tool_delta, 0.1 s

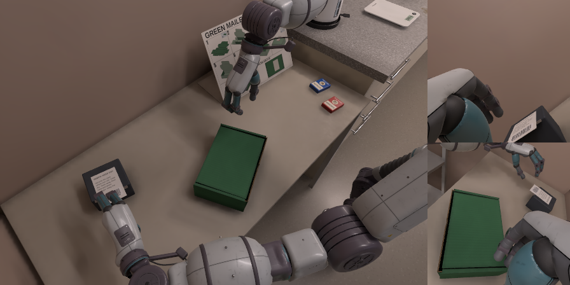R 104 637 627, 20 98 9, -72 21 -66, 46, tips 22 25 153, 30 91 154, 6 91 154. L -266 709 290, -51 66 56, 36 75 -56, 51, tips 21 -22 153, 30 -94 155, 6 -94 154. Base. Camera 1628, 0 81 59, 100 0 0

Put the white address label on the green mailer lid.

R500500500500500500501t500500500i500500500m500500500 L510512526514491498501t500500500m500499501 B500500500
